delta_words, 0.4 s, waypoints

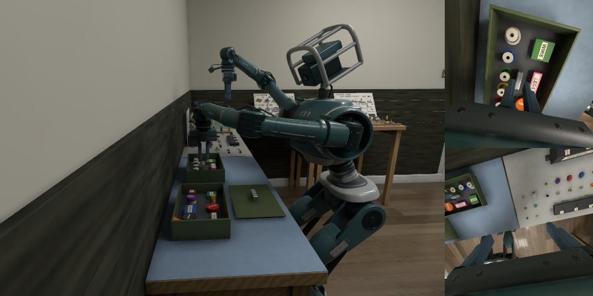R 27 81 1350, 0 100 0, -7 0 100, 110. L -81 318 1050, -1 100 0, 100 1 10, 17. Base. Camera 400, 0 26 97, 100 0 0

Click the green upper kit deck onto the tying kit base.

L left 1 down 41 tipaway 0 B500500500
